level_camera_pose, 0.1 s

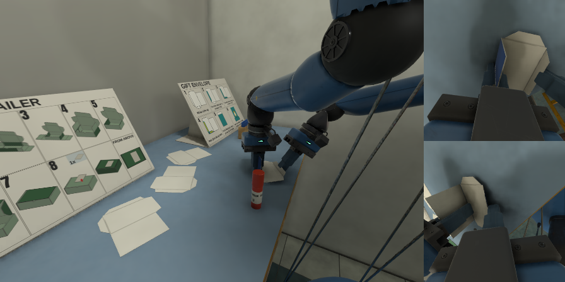R 227 304 561, -54 84 -3, 84 55 4, 0. L 139 307 547, 1 100 0, 100 -1 5, 4. Base. Camera 321, -1 35 94, 100 2 0
R557576390446584497584555504000 L535577387501600500600499505004 B500500500

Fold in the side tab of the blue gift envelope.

R555575390445584497584555504001 L535578387500600499600500505000
